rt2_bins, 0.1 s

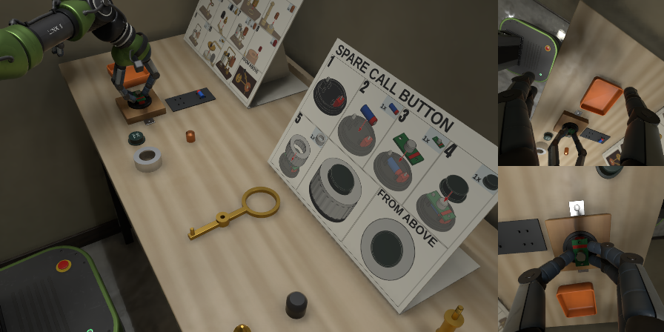R 476 35 49, -2 1 -100, -100 6 3, 19, tips 0 -18 145, 12 17 146, -12 18 146. L 417 249 118, 0 0 -100, 94 34 0, 126, tips 0 75 145, 12 -74 147, -12 -74 147. Base. Camera 202 -907 683, 39 62 -68, 84 -54 0

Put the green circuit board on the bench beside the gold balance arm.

0 128 128 129 128 128 128 248 128 128 128 128 128 128 128 128 128 128 128 128 128 128 128 0 128 128 128 128 128 128 128 128 128 128 128 128
